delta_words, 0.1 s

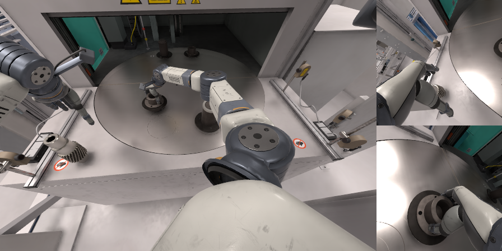R -202 492 567, 0 100 0, -77 0 64, 67, tips 16 9 125, 21 91 127, 4 91 125, -12 89 122, -28 90 109. L -342 296 278, 0 100 0, 77 0 -64, 96, tips 15 12 123, 21 -106 124, 4 -106 125, -13 -107 122, -28 -104 102. Camera 552, 0 80 60, 100 0 0

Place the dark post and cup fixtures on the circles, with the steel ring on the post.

R up 13 tipaway 0 close 15t502543489i499483501m501480497r500500500 L near 1 tipaway 0
